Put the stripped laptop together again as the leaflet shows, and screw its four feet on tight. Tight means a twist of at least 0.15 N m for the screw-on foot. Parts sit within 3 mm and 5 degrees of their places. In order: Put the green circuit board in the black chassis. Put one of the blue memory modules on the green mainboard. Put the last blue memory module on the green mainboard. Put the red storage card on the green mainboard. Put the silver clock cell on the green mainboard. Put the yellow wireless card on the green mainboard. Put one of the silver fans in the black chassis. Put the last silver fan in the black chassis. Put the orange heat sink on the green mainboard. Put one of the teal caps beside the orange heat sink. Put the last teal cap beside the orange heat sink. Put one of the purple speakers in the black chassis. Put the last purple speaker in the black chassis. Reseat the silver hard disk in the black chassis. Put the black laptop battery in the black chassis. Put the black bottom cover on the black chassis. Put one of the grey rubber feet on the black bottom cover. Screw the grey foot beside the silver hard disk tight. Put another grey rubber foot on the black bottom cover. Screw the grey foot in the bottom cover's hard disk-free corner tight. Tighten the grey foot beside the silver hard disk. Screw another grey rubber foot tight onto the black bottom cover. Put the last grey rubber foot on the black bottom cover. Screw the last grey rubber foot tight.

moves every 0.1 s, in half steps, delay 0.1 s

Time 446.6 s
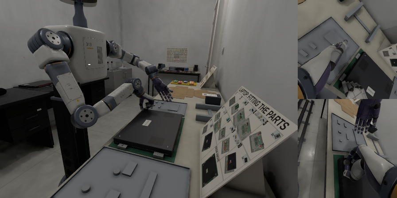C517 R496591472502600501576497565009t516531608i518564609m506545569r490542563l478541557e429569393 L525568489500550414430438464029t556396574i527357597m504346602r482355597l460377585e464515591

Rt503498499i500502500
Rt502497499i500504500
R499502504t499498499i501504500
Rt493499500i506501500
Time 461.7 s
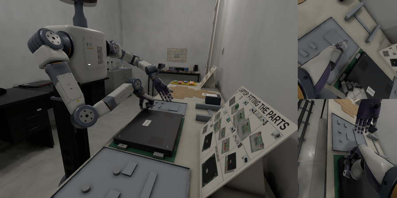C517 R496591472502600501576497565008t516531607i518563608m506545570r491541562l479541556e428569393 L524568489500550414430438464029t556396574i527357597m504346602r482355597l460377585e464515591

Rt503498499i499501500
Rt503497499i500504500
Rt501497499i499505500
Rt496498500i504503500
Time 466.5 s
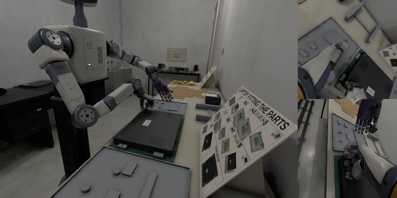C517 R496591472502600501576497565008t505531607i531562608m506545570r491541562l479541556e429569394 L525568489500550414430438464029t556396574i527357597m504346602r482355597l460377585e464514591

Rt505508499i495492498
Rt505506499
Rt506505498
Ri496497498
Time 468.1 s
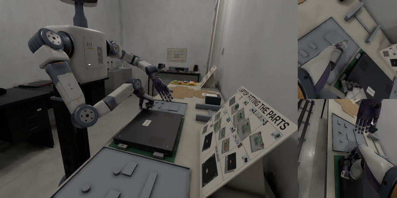C517 R496591473502600501576497565014t516527607i521567608m506545570r491541562l479541556e429569394 L525568489500550414430438464029t556396574i527357597m504346602r482355597l460377585e464515591

Rt487503500i510495500
Rt494504500i505495499
Rt501507499i499493498
Rt505508499i496492498
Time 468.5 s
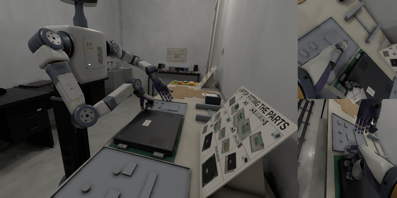C517 R496591472502600501576497565007t505531607i530561607m506545570r491541562l479541556e429569394 L525568489500550414430438464029t556396574i527357597m504346602r482355597l460377585e464514591

Rt506507499
Rt506505499i497497499
Rt506504498i496497498
Rt507504498i495497498
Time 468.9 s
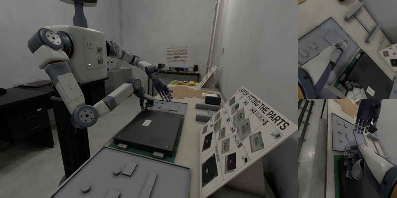C517 R496591472502600501576497565005t507533607i527559608m506545570r491541562l479541556e429569393 L525568489500550414430438464029t556396574i527357597m504346602r482355597l460377585e464514591

Rt508504497i495497498
Rt509504497i495497498
Rt509504496i495496497
Rt508504496i495495497
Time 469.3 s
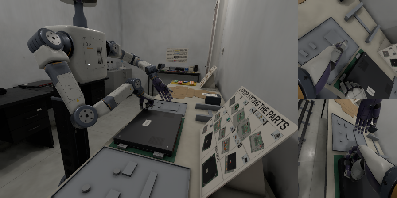C517 R496591472502600501576497565008t514531608i522563609m506545570r491541562l479541556e428569393 L524568489500550414430438464029t556396574i527357597m504346602r482355597l460377585e464514591

Rt507505496
Rt503499499i498499500
Rt502498499i500502500
Rt502497499i500504500
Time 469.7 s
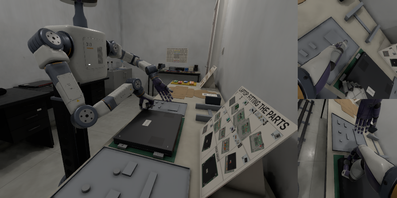C517 R496591472502600501576497565010t519529607i518564608m506545570r491541562l479541556e429569393 L525568489500550414430438464029t556396574i527357597m504346602r482355597l460377585e464515591

Rt499498499i501504499
Rt494499500i506502500
Rt488501500i511498500
Rt487503500i512496500
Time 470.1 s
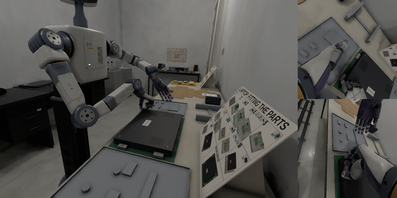C517 R496591472502600501576497565014t513527607i524567608m506545570r491541562l479541556e429569394 L525568489500550414430438464029t556396574i527357597m504346602r482355597l460377585e464515591

Rt491504500i507495500
Rt498505500i501494499
Rt503507499i496492498
Rt505508499i495492498
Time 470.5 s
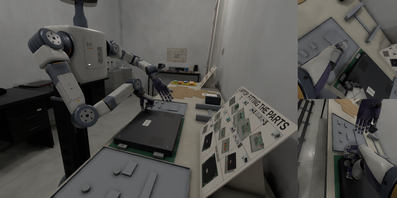C517 R496591472502600501576497565005t506532607i529559607m506545570r491541562l479541556e429569394 L525568489500550414430438464029t556396574i527357597m504346602r482355597l460377585e464514591

Rt506506499
Rt506505498i497497498
Rt507504498i496497498
Rt507504497i495497497
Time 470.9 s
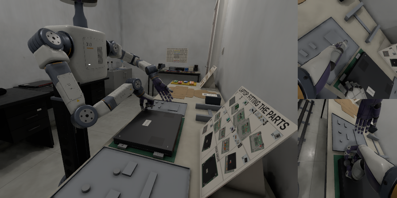C517 R496591472502600501576497565005t508533607i527559608m506545570r491541562l479541556e429569393 L525568489500550414430438464029t556396574i527357597m504346602r482355597l460377585e464514591

Rt508504497i494497497
Rt509504496i494496497
Rt509504496i495495497
Rt508504497
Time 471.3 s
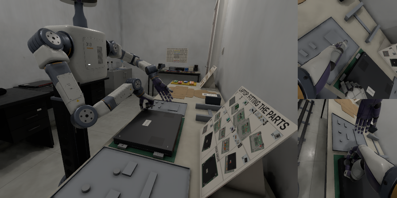C517 R496591472502600501576497565008t514531608i520564609m506545570r491541562l479541556e428569393 L524568489500550414430438464029t556396574i527357597m504346602r482355597l460377585e464514591

hold
Rt503498499i499501500
Rt503497499i499504500
Rt501497499
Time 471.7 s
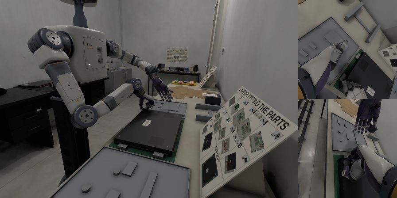C517 R496591472502600501576497565011t519529607i518565608m506545570r491541562l479541556e429569393 L525568489500550414430438464029t556396574i527357597m504346602r482355597l460377585e464515591

Rt496498500i503503500
Rt490500500i509499500
Rt487502500i513496499
Rt489504500i509495500
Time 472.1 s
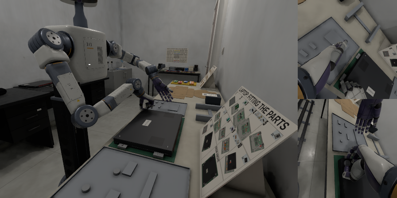C517 R496591472502600501576497565013t510528607i527566608m506545570r491541562l479541556e429569394 L525568489500550414430438464029t556396574i527357597m504346602r482355597l460377585e464515591

Rt495505500i503495499
Rt502507499i498493499
Rt505508499i496492498
Rt506506499i496494498
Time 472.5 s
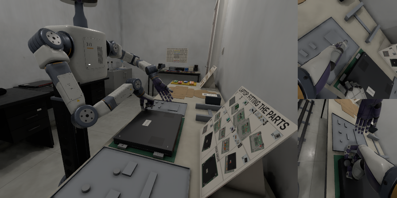C517 R496591472502600501576497565004t506533607i529558607m506545570r491541562l479541556e428569393 L525568489500550414430438464029t556396574i527357597m504346602r482355597l460377585e464514591

hold
Rt506504498i496497498
Rt507504498i495497498
Rt508504497i495497498
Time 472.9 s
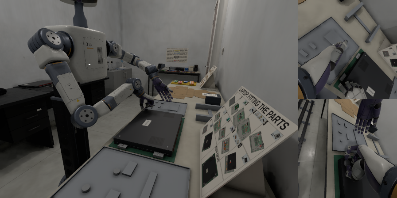C517 R496591472502600501576497565005t508532608i526560608m506545570r491541562l479541556e428569393 L524568489500550414430438464029t556396574i527357597m504346602r482355597l460377585e464514591

Rt509504497i495497498
Rt509504496i495496497
Rt508504496i495494497
Rt506505497
